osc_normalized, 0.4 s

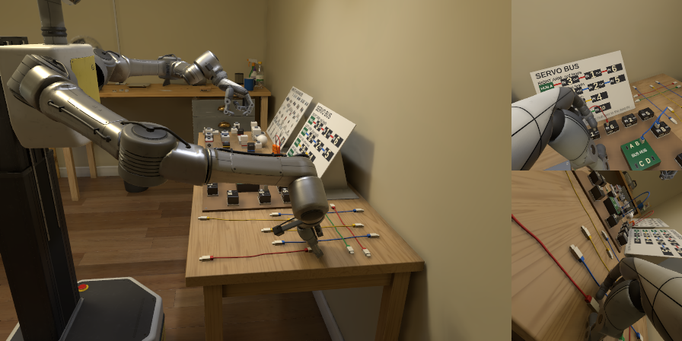R 752 -382 766, 38 1 -93, -4 100 0, 13, tips 16 30 122, 18 71 124, 7 47 80, -11 43 71. L 596 152 1010, 0 -42 -91, -100 0 0, 16, tips 16 -28 122, 18 -74 123, 7 -47 80, -11 -43 71. Base. Camera 494 -1168 1285, 12 93 -35, 99 -12 1

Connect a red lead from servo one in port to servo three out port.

[0.002, -0.003, -0.008, 0.000, 0.000, 0.000, 1.00, 0.011, 0.134, -0.041, 0.027, -0.127, -0.060, 0.000, -0.003, -0.023, 0.001, -0.002, -0.018, 0.000, 0.000, 0.000, 0.000, 0.000, 0.000, 0.68, 0.000, 0.000, 0.000, 0.000, 0.000, 0.000, 0.000, 0.000, 0.000, 0.000, 0.000, 0.000, 0.000, 0.000, 0.000]
